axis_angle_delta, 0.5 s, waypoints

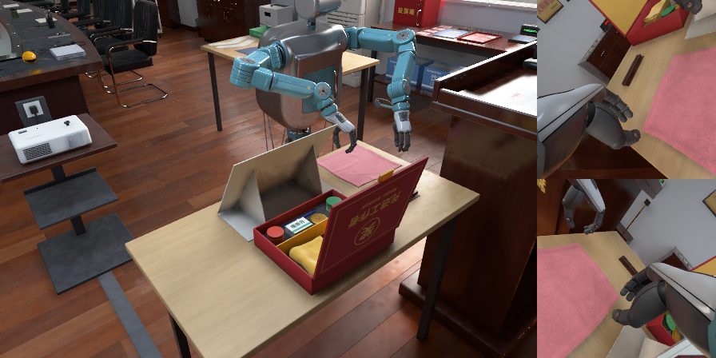R 519 -235 128, -1 0 -100, 98 20 -1, 29, tips 15 25 124, 21 69 126, 4 69 125. L 607 -10 84, 1 1 -100, -85 53 0, 26, tips 16 -26 124, 21 -66 125, 4 -68 125. Base. Camera 1433 -1270 854, -68 50 -53, 62 79 -5

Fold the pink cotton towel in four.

right position: 7.5 0.4 -6.5; rotation: 0.00 -0.03 -1.00 18.3; thumb: 0.0 0.0 0.0; index: 0.0 0.0 0.0; middle: 0.0 0.0 0.0
left position: 0.2 -1.4 -3.6; rotation: -0.49 0.39 0.78 1.2; gripper: 3.0; thumb: -0.1 0.2 0.0; index: 0.0 -0.3 0.0; middle: 0.0 -0.1 0.0
